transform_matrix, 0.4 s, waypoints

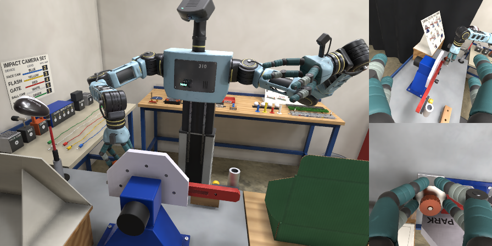R 542 -182 1048, 0 0 -100, -20 98 0, 6, tips 19 -9 131, 19 13 131, -19 26 131, -19 -26 131. L 542 304 1379, 39 -87 -30, -87 -45 20, 112, tips 18 66 131, 19 -66 131, -19 -66 131, -19 66 131. Base. Camera 1203 191 1513, -90 -19 -39, -22 97 4
right matrix: -0.981 -0.195 0.001 0.542 -0.195 0.981 -0.002 -0.182 0.000 -0.002 -1.000 1.048; gripper: 0.006; thumb: 0.019 -0.009 0.131; index: 0.019 0.013 0.131; middle: -0.019 0.026 0.131; ring: -0.019 -0.026 0.131
left matrix: 0.306 -0.870 0.388 0.542 -0.184 -0.454 -0.872 0.304 0.934 0.195 -0.299 1.379; gripper: 0.112; thumb: 0.018 0.066 0.131; index: 0.019 -0.066 0.131; middle: -0.019 -0.066 0.131; ring: -0.019 0.066 0.131
base: 0.000 0.000 0.000

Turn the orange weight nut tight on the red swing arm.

right gripper: 0.000; thumb: 0.019 -0.002 0.129; index: 0.019 0.005 0.128; middle: -0.019 0.016 0.129; ring: -0.019 -0.017 0.129
left matrix: 0.306 -0.869 0.388 0.542 -0.184 -0.454 -0.872 0.304 0.934 0.196 -0.299 1.379; index: 0.019 -0.066 0.130; middle: -0.019 -0.067 0.131
